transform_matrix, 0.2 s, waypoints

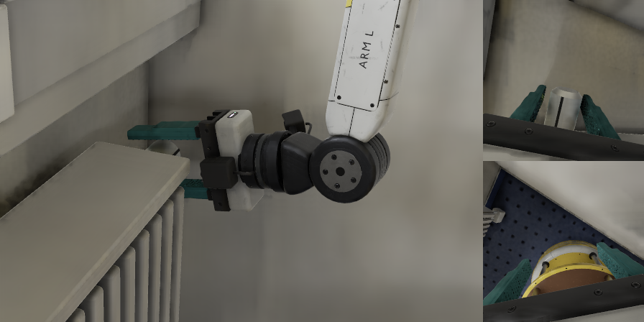R 433 -22 699, 0 0 -100, 0 -100 0, 110. L 682 349 571, 78 58 -24, -17 -17 -97, 60. Camera -34 645 937, 78 -47 -42, -49 -87 7
right matrix: 1.000 0.001 -0.002 0.433 0.001 -1.000 -0.002 -0.022 -0.002 0.002 -1.000 0.699; gripper: 0.110
left matrix: 0.605 -0.170 0.778 0.682 -0.796 -0.166 0.583 0.349 0.030 -0.971 -0.236 0.571; gripper: 0.060

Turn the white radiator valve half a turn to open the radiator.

right matrix: 1.000 0.001 -0.001 0.433 0.001 -1.000 -0.001 -0.022 -0.001 0.001 -1.000 0.699
left matrix: 0.611 -0.284 0.739 0.682 -0.789 -0.287 0.543 0.348 0.058 -0.915 -0.400 0.568
